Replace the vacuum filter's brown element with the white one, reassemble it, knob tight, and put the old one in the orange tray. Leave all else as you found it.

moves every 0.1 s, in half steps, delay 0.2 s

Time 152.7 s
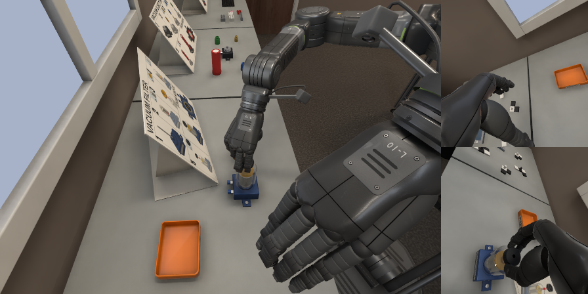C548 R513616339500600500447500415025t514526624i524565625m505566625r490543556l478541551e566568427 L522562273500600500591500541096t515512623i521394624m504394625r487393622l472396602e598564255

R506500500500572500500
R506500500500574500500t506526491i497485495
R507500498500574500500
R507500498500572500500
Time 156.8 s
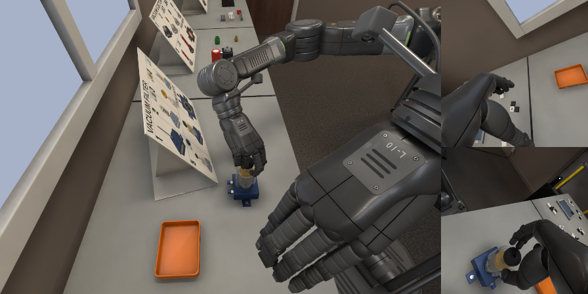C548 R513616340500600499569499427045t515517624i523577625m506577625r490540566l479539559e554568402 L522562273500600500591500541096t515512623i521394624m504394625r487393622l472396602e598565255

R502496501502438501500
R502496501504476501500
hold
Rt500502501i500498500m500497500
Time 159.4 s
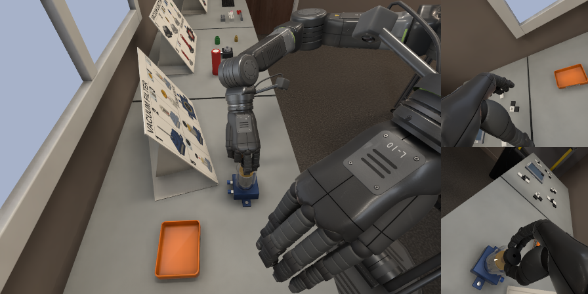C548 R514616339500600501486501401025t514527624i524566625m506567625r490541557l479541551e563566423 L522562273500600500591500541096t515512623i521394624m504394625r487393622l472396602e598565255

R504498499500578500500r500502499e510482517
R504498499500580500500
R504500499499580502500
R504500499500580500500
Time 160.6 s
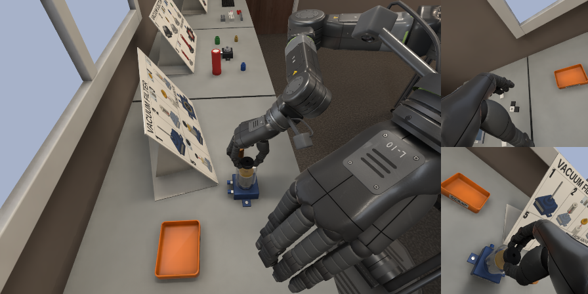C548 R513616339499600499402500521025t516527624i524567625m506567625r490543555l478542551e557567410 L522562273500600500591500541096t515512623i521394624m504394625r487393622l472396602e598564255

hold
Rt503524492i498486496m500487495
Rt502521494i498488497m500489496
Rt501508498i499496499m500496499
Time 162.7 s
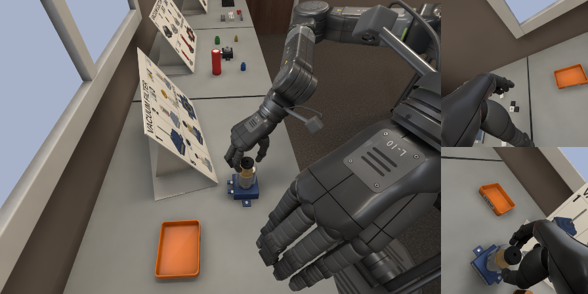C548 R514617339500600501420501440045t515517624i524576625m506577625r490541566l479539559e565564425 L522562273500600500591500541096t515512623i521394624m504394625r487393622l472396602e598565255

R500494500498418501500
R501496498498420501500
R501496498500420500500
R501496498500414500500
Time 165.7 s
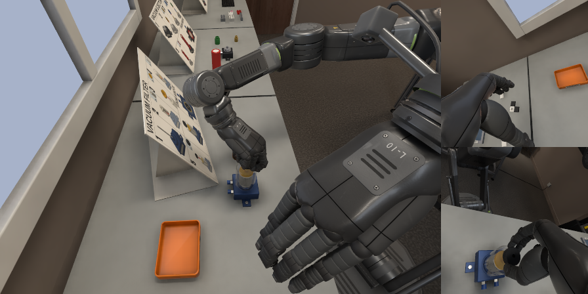C548 R513616339500600500579500439026t515526624i524566625m507567625r490541561l479540555e553567399 L522562273500600500591500541096t515512623i521394624m504394625r487393622l472396602e598564255

R504500499500580500500r500501497l500500498
R504500499500578500500l500501498e534494574
R504500499498580499500
R504500499499580502500r499501498l500501499
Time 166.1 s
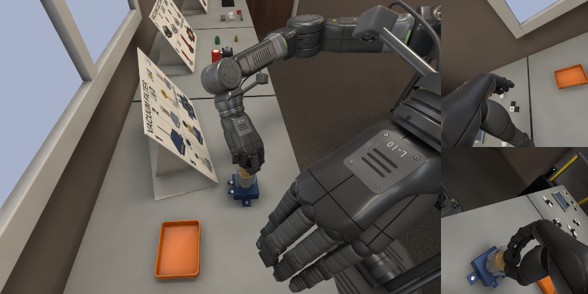C548 R513616339500600501534501406025t514526624i524565625m506567625r490541558l479540553e559567415 L522562273500600500591500541096t515512623i521394624m504394625r487393622l472396602e598565255

R504500499499580502500
R504500499500578500500
R504500499500578500500
R504500499500578500500t506528490r500501499
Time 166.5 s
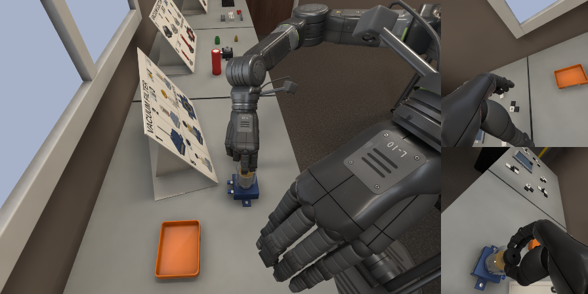C548 R514616339500600500477500403025t514526624i524566625m506567625r490542556l478541551e564565425 L522562273500600500591500541096t515512623i521394624m504394625r487393622l472396602e598565255

R504500499500580500500e503490505
R504500499500580500500
R505500497500578500500
R505500497502580501500
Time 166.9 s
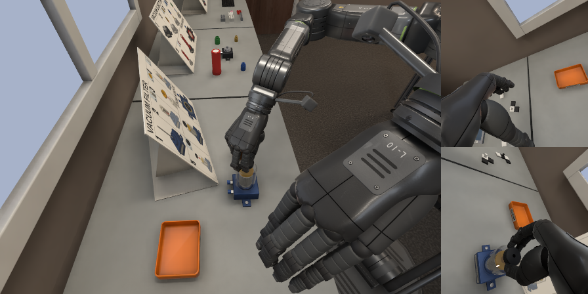C548 R513616339501600500429500430025t514527624i524566625m506567625r490543556l478541551e565563427 L522562273500600500591500541096t515512623i521394624m504394625r487393622l472396602e598564255

R505500497502580501500
R505500497502580501500e469506448
R505500497502580501500
R503500497502578501500
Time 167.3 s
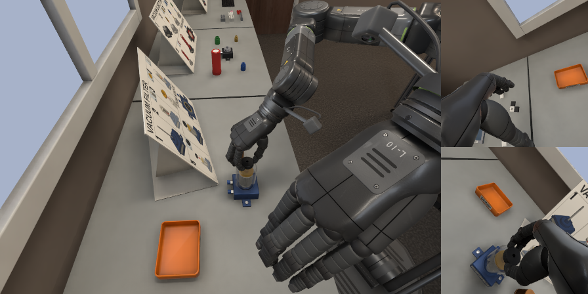C548 R513617339500600499402500480025t515527624i525566625m506567625r490543556l478541551e561565419 L522562273500600500591500541096t515512623i521394624m504394625r487393622l472396602e598565255

R505500497502574501500
R505500497502548501500
hold
hold
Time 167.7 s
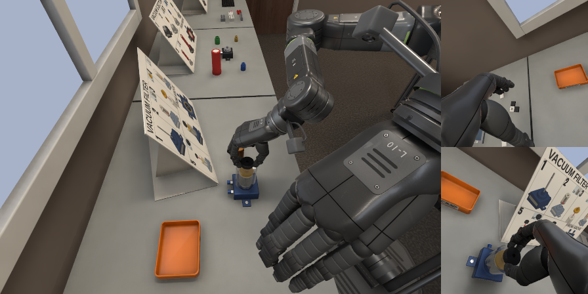C548 R513617339499600499406499535025t515527624i525566625m506567625r490543556l478541551e556567408 L522562273500600500591500541096t515512623i521394624m504394625r487393622l472396602e598564255

hold
Rt503514497i498492498m500493498
Rt499500500i500499500m500499500
Rt500499500i500501500m500501500
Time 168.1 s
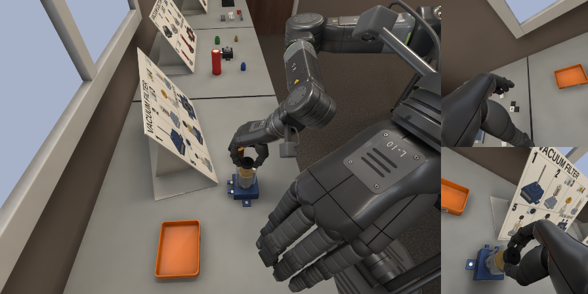C548 R513617339499600500407499536027t515526624i524567626m506568626r490543556l478541551e556567407 L522562273500600500591500541096t515512623i521394624m504394625r487393622l472396602e598564255

Rt500499500i500501500m500501500
Rt500498500i500502500m500502500
Rt500497500i500502500m500502500
Rt500492500i500508500m500508500r500499504l500500502
Ri499508499m500509499l500499503
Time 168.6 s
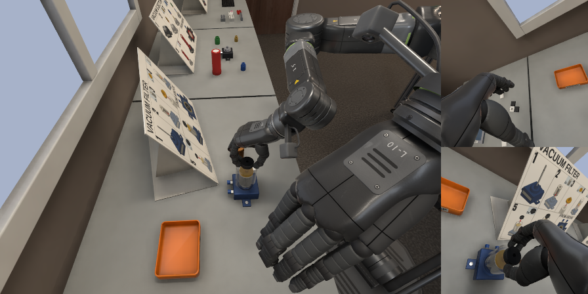C548 R514617339499600500407500536031t514524624i525570626m506570626r490543556l478541551e555567407 L522562273500600500591500541096t515512623i521394624m504394625r487393622l472396602e598565255

Ri499505499m500505499r500498507l501497504
Rt501499500i499501500m501500500l501498505
R502496501500480500500m500498500r500500504l500500503
R502496501500442500500r500500502l500500503e520486549
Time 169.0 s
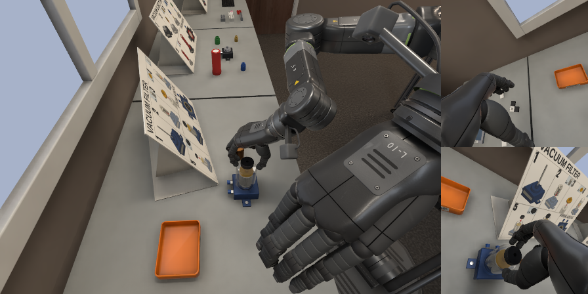C548 R514617339500600500407500536045t515517624i524577625m506578625r490540563l479539556e555567407 L522562273500600500591500541096t515512623i521394624m504394625r487393622l472396602e598564255

R502498501500414500500r500500502
R504496501500404500500
R504496501500404500500r500500501l500500501
R502496501500406500500
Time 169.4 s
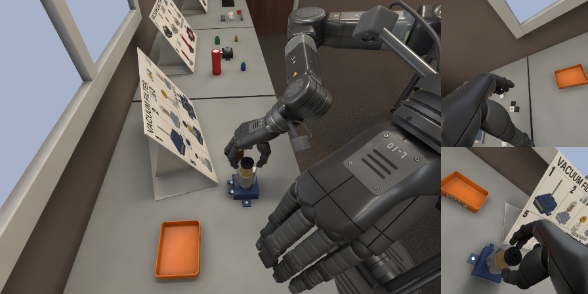C548 R514617339500600500401500484044t515517624i523577626m506577625r490541565l479539559e561565419 L522562273500600500591500541096t515512623i521394624m504394625r487393622l472396602e598564255

R502498499498410499500e521480535
R502496501498414499500
R500494500498420501500
R500494500498420501500
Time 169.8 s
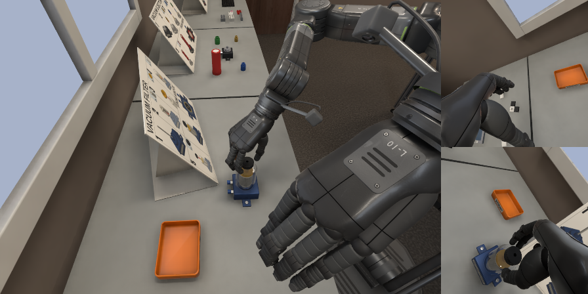C548 R514617339501600501432501427044t515517624i523577626m506577625r490541566l478539559e565562427 L522562273500600500591500541096t515512623i521394624m504394625r487393622l472396602e598565255

R500496500498420501500
R500496500500416500500
R502498499500410500500
R503496497500404500500e464512436
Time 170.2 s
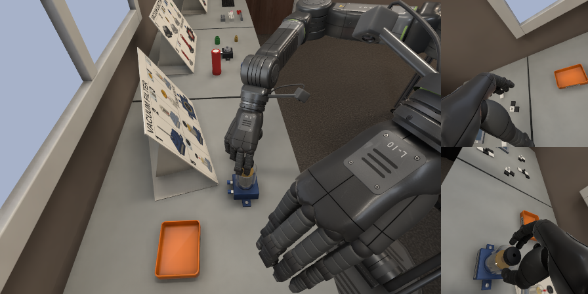C548 R513617340500600501483501401044t515517624i523577626m506577625r490541566l478539559e563564424 L522562273500600500591500541096t515512623i521394624m504394625r487393622l472396602e598564255

R502498499500402500500
R502496499500402500500
R504498499500402500500e464498405
R502496499500404500500
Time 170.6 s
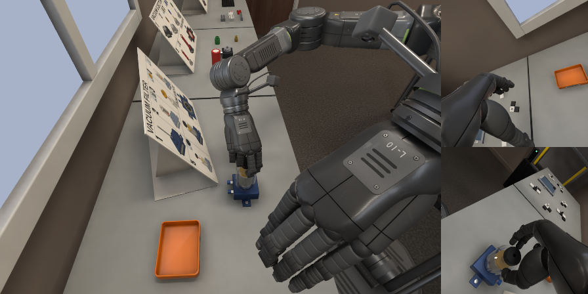C548 R513617340500600500543500410044t515517624i523577626m506576625r490541566l478539559e556566409 L522562273500600500591500541096t515512623i521394624m504394625r487393622l472396602e598565255

R501496498501406502500e474484397
R502496499502428501500
R502496501504464501500
hold
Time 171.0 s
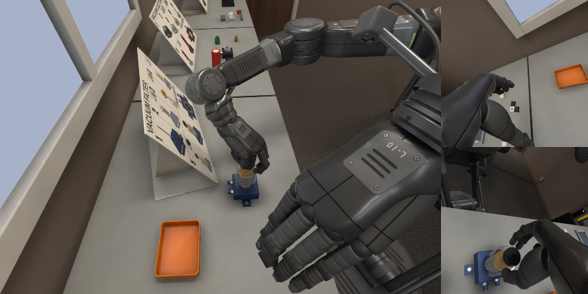C548 R513617339500600498590499456044t515517624i523577626m506576625r490541566l478539559e551564390 L522562273500600500591500541096t515512623i521394624m504394625r487393622l472396602e598565255

Ri500499500
Rt500505500i500495500m500496500
Ri500495500
R503496497i500495500m500496500
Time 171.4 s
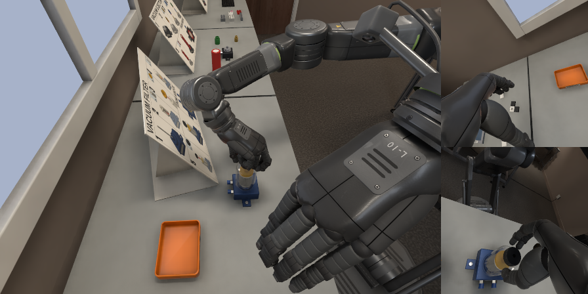C548 R513617340500600500593500464044t515518624i523576626m506576625r490541566l478539559e550564388 L522562273500600500591500541096t515512623i521394624m504394625r487393622l472396602e598564255

Rt500504500i500494500m500496500
Ri500495500m500496500
Rt500504500i500494500m500496500
Rt500504500i500500499m500496500
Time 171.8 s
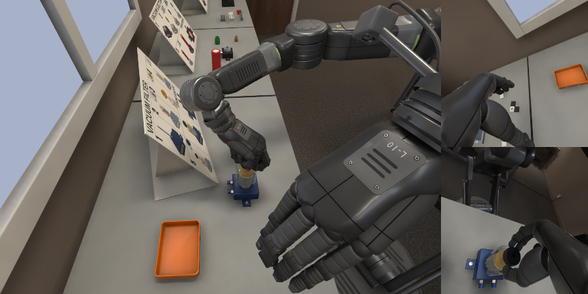C548 R513616339500600500593500464031t515524624i524569626m506570625r490541566l478539559e550563388 L522562273500600500591500541096t515512623i521394624m504394625r487393622l472396602e598565255

Rt500499500m500496500
Rt500507498i499494498m500498499
Rt501517496i499488498m500493498r500500497l501501498
Rt502520494i499487497m500492496
Rr500500497l501501497
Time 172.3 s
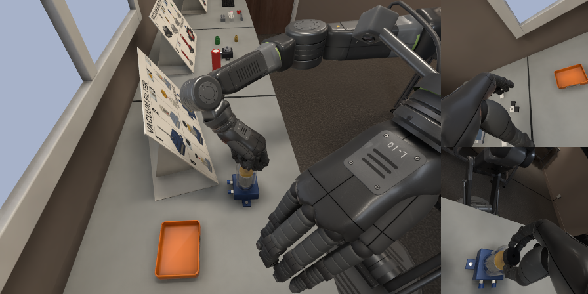C548 R513616340500600500593500464028t515525624i524567625m506568625r490541565l478539559e550564388 L522562273500600500591500541096t515512623i521394624m504394625r487393622l472396602e598565255

R504498499500520500500t502519495i498488497m500491497r500500497
R504500501499550502500l500500498
R504500501499572502500t502521494i498488497m500491497r500500497l500500498
R504500501500578500500t503522493i498487496m500490496l500500498e521502581
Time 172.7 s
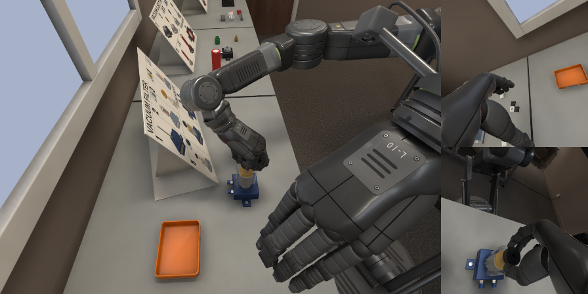C548 R513617340500600500589500455026t515526624i524566625m506567625r490541561l479540556e551564393 L522562273500600500591500541096t515512623i521394624m504394625r487393622l472396602e598564255

R502500501498580499500t504525492i498486496m500489496r500501497l500501498
R502500499500580500500t505527490i497485495m499487495l500501498
R504500499500580500500r500501498l500501498
R504500501499578502500r500501498l500501498
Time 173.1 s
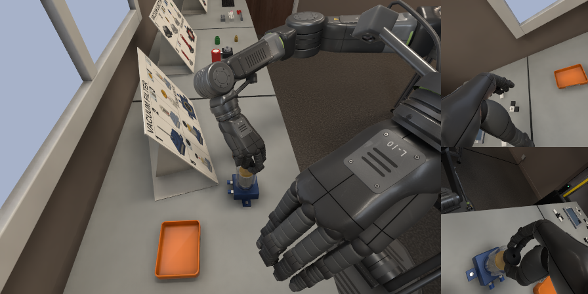C548 R513617340500600500552500414025t514526624i525566625m506567625r490541558l478540553e556565410 L522562273500600500591500541096t515512623i521394624m504394625r487393622l472396602e598565255

R502500501498578501500e530484558
R502500499500580500500
R502500499500580500500
R502500499499580502500
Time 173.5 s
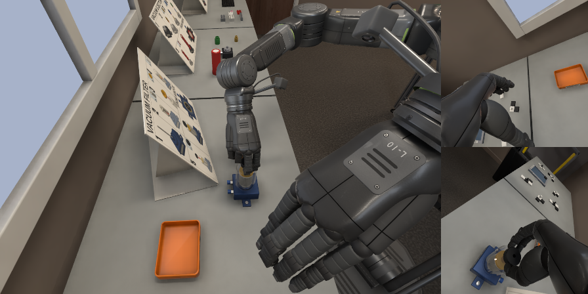C548 R513617339500600500490500400025t515527624i524566625m505567625r490542556l478542551e562562422 L522562273500600500591500541096t515512623i521394624m504394625r487393622l472396602e598564255

R504500501499578502500
R504500499500576500500
R502500499501576498500
R502500499500578500500
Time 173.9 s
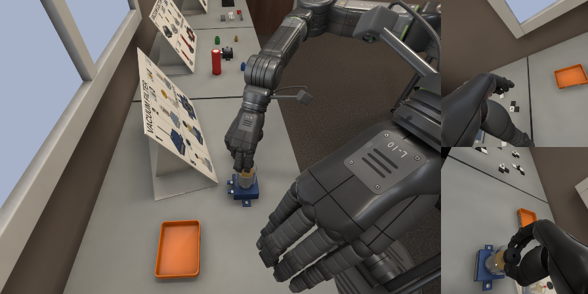C548 R514617339500600500439500421025t515527624i524566625m505567625r490542556l478542551e566559427 L522562273500600500591500541096t515512623i521394624m504394625r487393622l472396602e598564255

R504500499500578500500
R502500499500580500500e477504464
R502500499502580499500
R502500499502580499500
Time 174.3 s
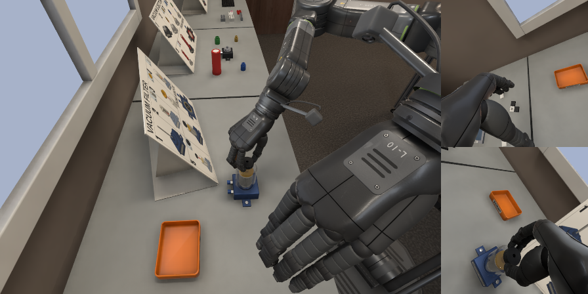C548 R513617339500600499406499466025t515527624i524566625m505567625r490542556l478542551e563560423 L522562273500600500591500541096t515512623i521394624m504394625r487393622l472396602e598564255

R502500499502580499500e466504435
R502500499502580501500
R502500499502562501500
R502500499501532498500
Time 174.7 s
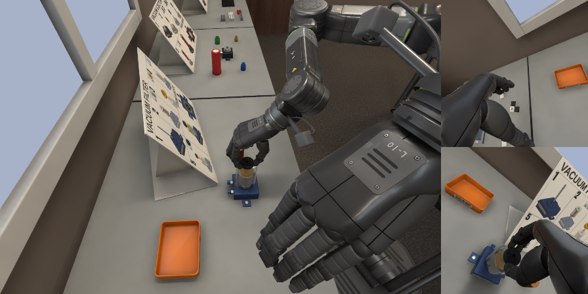C548 R513617339499600499403499522025t515527624i524566625m505567625r490542556l478542551e556561411 L522562273500600500591500541096t515512623i521394624m504394625r487393622l472396602e598564255

hold
hold
hold
Rt502514497i499492498m500494498
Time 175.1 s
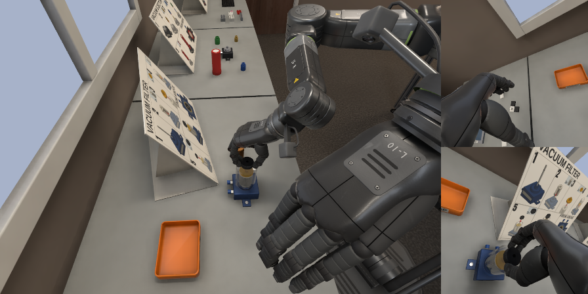C548 R513617339500600499407500536025t515527624i524566625m505567625r490542556l478542551e555562407 L522562273500600500591500541096t515512623i521394624m504394625r487393622l472396602e598564255

Rt499500500i500499500m500499500
Rt500499500i500501500m500501500
Rt500499500i500502500m500502500
Rt500499500i500502500m500502500
Rt500498500i500503500m500503500
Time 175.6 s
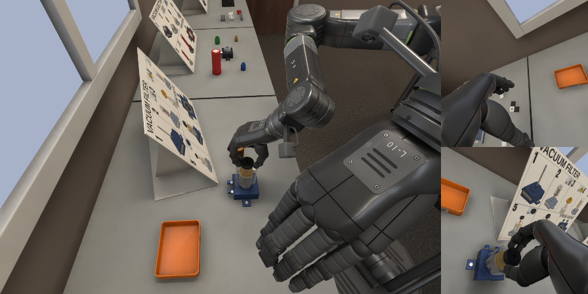C548 R513617339500600499407500536029t514524624i524568625m505569625r490542556l478542551e555562407 L522562273500600500591500541096t515512623i521394624m504394625r487393622l472396602e598564255

Rt501493500i500508500m500508500r500500503l501498502
Rm501507500r500499504l501498503
Rm501504500r500497505l500498505
Rr500499505l500499504
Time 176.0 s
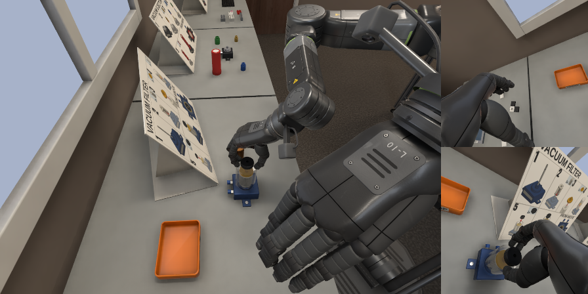C548 R513617339500600499407500536042t515519624i524575626m505576625r490542559l479540553e555562407 L522562273500600500591500541096t515512623i521394624m504394625r487393622l472396602e598564255

R504496499502480501500r500500504
R504496499502442501500r500501503l500500502
R504498501500414500500r500500502e532488571
R503498503498406501500r500500502l500500502
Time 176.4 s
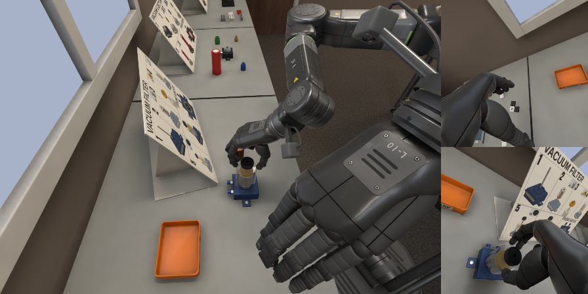C548 R513617339500600501400500510045t515517624i524577625m506576625r490541564l478539558e557562411 L522562273500600500591500541096t515512623i521394624m504394625r487393622l472396602e598564255

R502496501498406501500
R502496499500406500500
R502496499500410500500e522484533
R500494500498418499500
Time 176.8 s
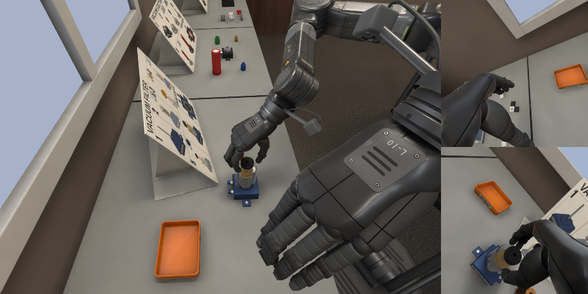C548 R514617339501600501417501445045t515517624i524577625m506576625r490541566l478539559e563560424 L522562273500600500591500541096t515512623i521394624m504394625r487393622l472396602e598564255

R500494500498424501500
R500496500498424501500
R500496500498424499500
R502496501500420500500e484506477
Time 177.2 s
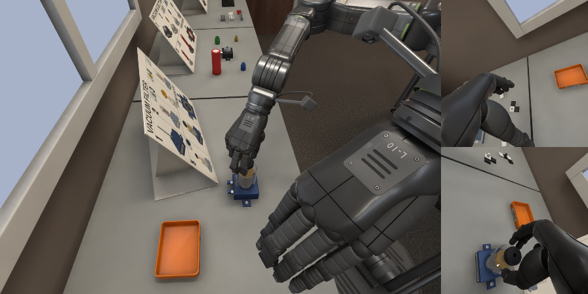C548 R513617340500600500458500409045t515517624i524577625m506576625r490541566l478539559e565558426 L522562273500600500591500541096t515512623i521394624m504394625r487393622l472396602e598564255

R502496499499414502500
R503496497500410500500
R503496497500406500500
R503498497500406500500e462508419
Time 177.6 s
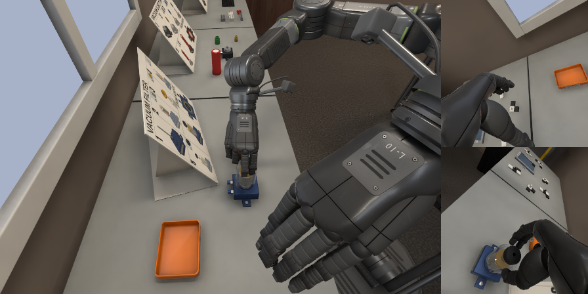C548 R513617340500600500520500402045t515517624i524577625m506576625r490541566l478539559e560561419 L522562273500600500591500541096t515512623i521394624m504394625r487393622l472396602e598565255

R502498499500404500500
R502496499500402500500
R502498499502404501500
R502498499502416501500e479492403
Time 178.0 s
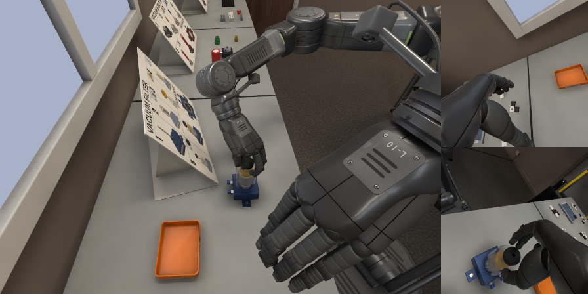C548 R513617340500600499572499431045t515517624i524577625m506576625r490541566l478539559e553563401 L522562273500600500591500541096t515512623i521394624m504394625r487393622l472396602e598565255

R502496499502450501500
hold
hold
R504498501502498501500t500504500i500496500m500497500
